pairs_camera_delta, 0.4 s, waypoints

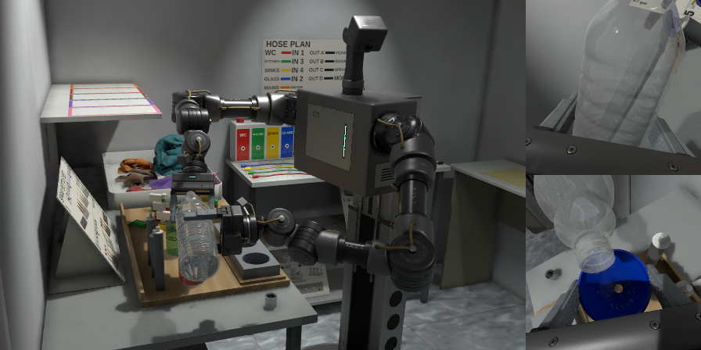R -186 113 1341, 0 92 -39, -100 -1 -2, 83. L -168 132 1170, -98 4 -20, -6 88 48, 79. Base. Camera 695, 2 -96 -29

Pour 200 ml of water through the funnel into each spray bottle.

R: position x=+2 y=-17 z=-4 rotation rx=-0.2 ry=+0.4 rz=+0.5 grip=-3 | L: position x=+2 y=-16 z=-4 rotation rx=-0.5 ry=+0.0 rz=+0.0 grip=-8 | base forward=+0 left=+0 turn_left=+0.0
